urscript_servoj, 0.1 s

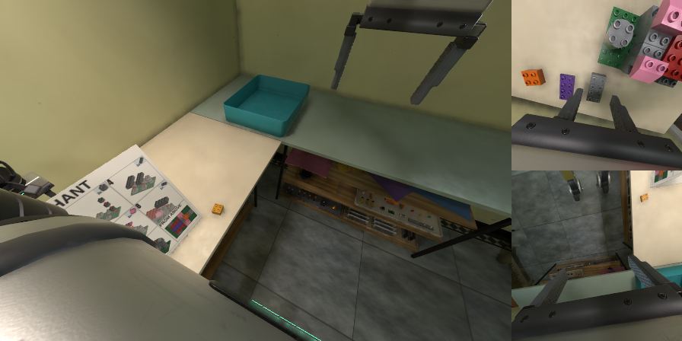R joints 104 11 -71 77 -81 114 -110, 444 -24 1219, 0 0 -100, 0 100 0, 110. L joints 101 113 -133 58 -74 60 -146, 65 726 846, 0 0 -100, -100 -4 0, 50. Torso joints 474. Base. Head 25 50. Camera 110 33 1343, 58 27 -77, 42 -91 0
servoj([1.8152, 0.1959, -1.2311, 1.3364, -1.4102, 1.9958, -1.9251]) # right
rq_move(0) # right
servoj([1.7592, 1.9797, -2.3259, 1.0037, -1.3002, 1.0435, -2.5486]) # left
rq_move(138) # left
set_torso([0.474])
set_base([0.000, 0.000, 0.0000])
set_head([0.4375, 0.8734])

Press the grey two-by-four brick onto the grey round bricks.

servoj([1.7837, 1.9695, -2.3669, 0.9887, -1.2891, 1.0272, -2.5536]) # left
